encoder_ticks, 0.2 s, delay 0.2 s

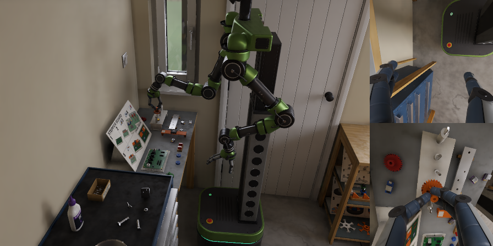R joints 9 12 94 12 -75 161, 573 -275 938, -12 0 -99, -97 -19 12, 0, tips 0 -9 144, 12 6 145, -12 11 146. L joints -8 -54 120 4 -83 0, 114 201 813, 38 -11 -92, -92 9 -39, 126, tips 0 75 145, 12 -74 147, -12 -74 147. Torso joints 728. Base. Camera 201 1791 2083, 7 -85 -52, -100 -8 0
2146,2188,3113,2186,1196,3880,0,0,-9,144,12,6,145,-12,11,146,1951,1429,3415,2094,1107,2047,126,0,75,145,12,-74,147,-12,-74,147,728,0,0,2048

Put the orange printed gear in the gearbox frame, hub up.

2148,2185,3094,2189,1215,3873,0,0,-1,141,12,4,145,-12,0,142,1938,1430,3415,2098,1107,2060,126,0,75,145,12,-74,147,-12,-74,147,728,0,0,2048
